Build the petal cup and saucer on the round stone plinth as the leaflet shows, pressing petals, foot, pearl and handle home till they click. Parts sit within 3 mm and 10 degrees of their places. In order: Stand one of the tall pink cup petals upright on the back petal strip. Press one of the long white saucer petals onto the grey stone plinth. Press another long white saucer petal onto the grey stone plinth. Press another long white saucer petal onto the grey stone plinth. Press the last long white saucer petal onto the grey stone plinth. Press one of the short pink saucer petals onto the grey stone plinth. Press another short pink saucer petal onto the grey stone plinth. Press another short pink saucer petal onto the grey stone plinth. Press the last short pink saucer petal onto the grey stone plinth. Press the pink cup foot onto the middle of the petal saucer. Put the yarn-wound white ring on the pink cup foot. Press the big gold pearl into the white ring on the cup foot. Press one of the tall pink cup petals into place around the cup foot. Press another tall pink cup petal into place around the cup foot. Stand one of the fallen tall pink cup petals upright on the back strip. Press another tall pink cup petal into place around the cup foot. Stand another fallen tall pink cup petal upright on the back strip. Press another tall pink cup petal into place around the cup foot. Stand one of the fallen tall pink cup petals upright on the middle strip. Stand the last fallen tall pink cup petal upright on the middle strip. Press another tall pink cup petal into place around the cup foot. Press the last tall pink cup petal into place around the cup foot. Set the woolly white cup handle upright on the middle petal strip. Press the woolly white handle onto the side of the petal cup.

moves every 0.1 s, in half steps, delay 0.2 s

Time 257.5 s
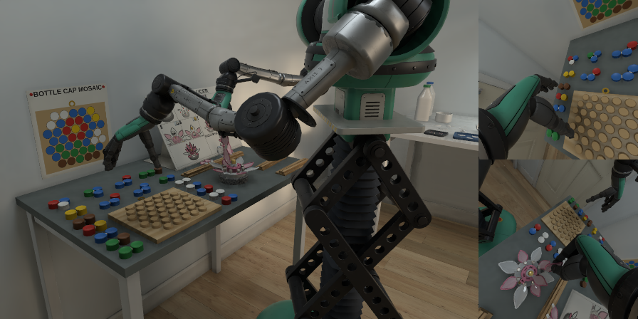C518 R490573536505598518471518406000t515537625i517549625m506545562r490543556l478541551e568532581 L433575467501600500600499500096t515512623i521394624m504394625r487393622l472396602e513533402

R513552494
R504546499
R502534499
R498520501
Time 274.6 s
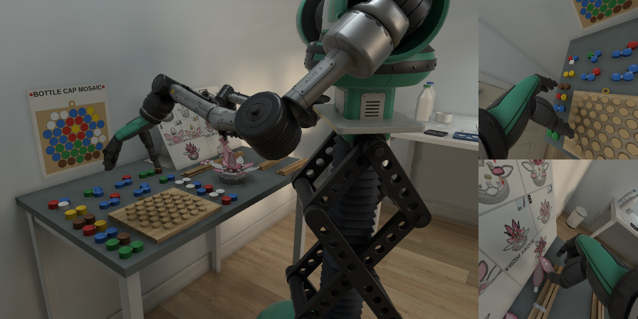C518 R490596613487599508556500583024t515520624i515574625m507543574r490540566l478540559e555553545 L433575467501600500600499500096t515512623i521394624m504394625r487393622l472396602e513533403

R500508503
R501506502500502500500
hold
R500500500
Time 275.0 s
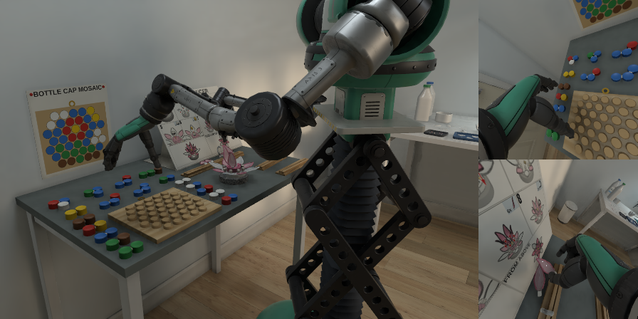C518 R490597614488599511564499577024t515520624i515574625m507543574r490540566l478540559e554553546 L433575467501600500600499500096t515512623i521394624m504394625r487393622l472396602e513533403

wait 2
R500500500
hold
R500502500
R497510503497504497500
R497520505495508494500
R495528507495508494500
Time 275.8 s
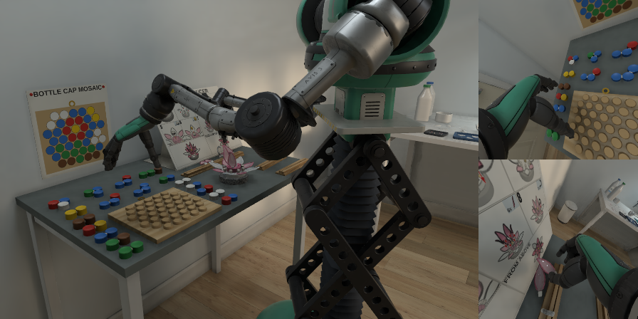C518 R490598614488599511564499576024t515520624i515574625m507543574r490540566l478540559e553553546 L433575467501600500600499500096t515512623i521394624m504394625r487393622l472396602e513533403

R497532505495506494500
R497532503497504497500
R497530503
R498522501
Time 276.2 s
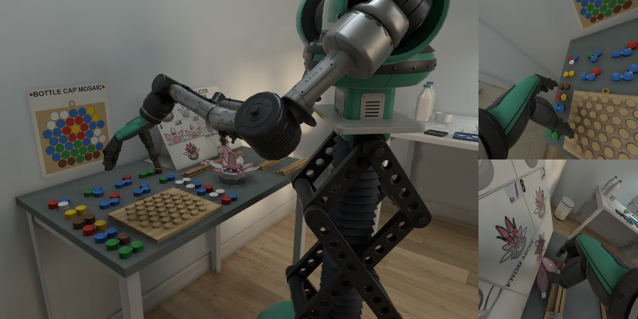C518 R489605615494599508568499573024t515520624i515574625m507543574r490540566l478540559e548552547 L433575467501600500600499500096t515512623i521394624m504394625r487393622l472396602e513533403

R500514503500500500500
hold
R500502500
hold
